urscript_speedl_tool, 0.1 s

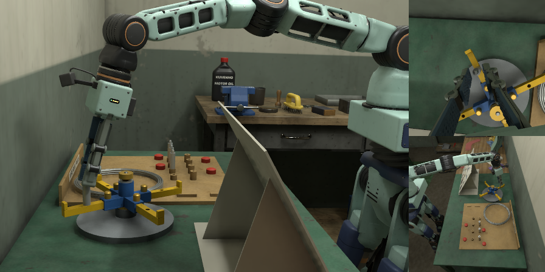R -214 275 906, -24 97 -11, -41 0 91, 25. Base. Camera 1249, 1 21 98, 100 -4 0

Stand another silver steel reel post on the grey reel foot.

speedl(in_tool([0.002, 0.017, -0.090, 0.00, -0.08, 0.00]), a=5)
rq_move(209)
set_base([0.000, 0.000, 0.00])
